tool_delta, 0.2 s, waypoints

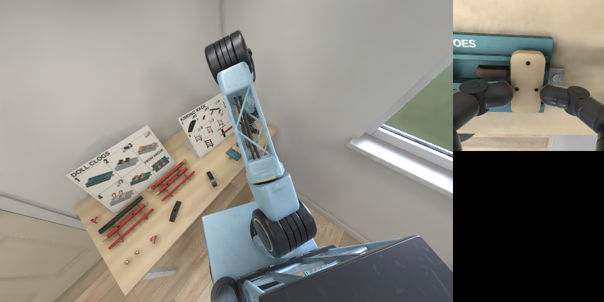R 142 872 724, 2 100 2, 65 -3 76, 26, tips 0 -28 158, 30 110 168, 0 22 160, -30 110 168. Base. Camera 905, 0 81 59, 100 0 0

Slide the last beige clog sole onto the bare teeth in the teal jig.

R500496501500500500485t500502499i500500500m500498499r500500500
